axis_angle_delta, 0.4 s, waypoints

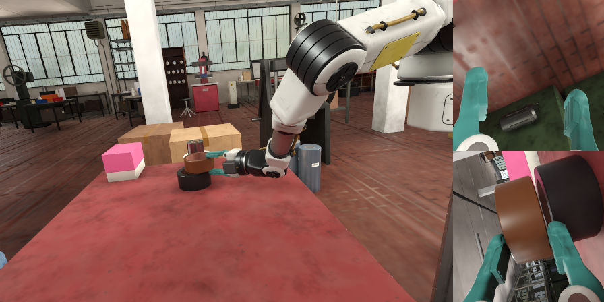R 204 -661 77, 19 -98 -11, -2 10 -99, 35. L 509 -14 317, 0 0 -100, 0 100 0, 72. Camera 708 -163 325, -72 -63 -29, -64 77 -9

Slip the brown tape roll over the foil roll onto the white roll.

right position: -4.2 -5.2 5.5; rotation: 0.10 0.08 -0.99 1.2; gripper: 0.0
left position: 0.0 0.0 0.0; rotation: -0.73 -0.69 0.00 0.1
